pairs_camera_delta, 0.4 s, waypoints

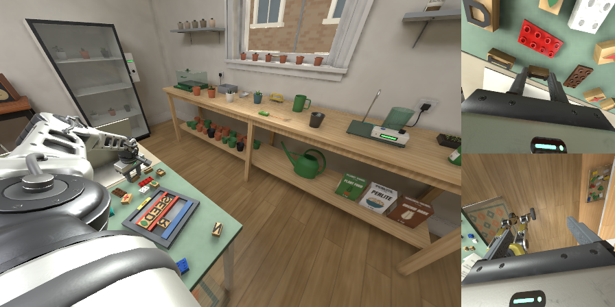R 439 167 -3, 0 81 59, 77 38 -52, 110. L -465 111 743, -24 72 65, -40 54 -74, 41. Base. Head 40 36. Camera 1374, 0 -81 -59

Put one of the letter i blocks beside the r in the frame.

R: position x=+0 y=+0 z=+0 rotation rx=+0.0 ry=+0.0 rz=+0.0 | L: position x=+0 y=-5 z=-4 rotation rx=+0.4 ry=+0.0 rz=+0.1 grip=-10 | base forward=+0 left=+0 turn_left=+0.0
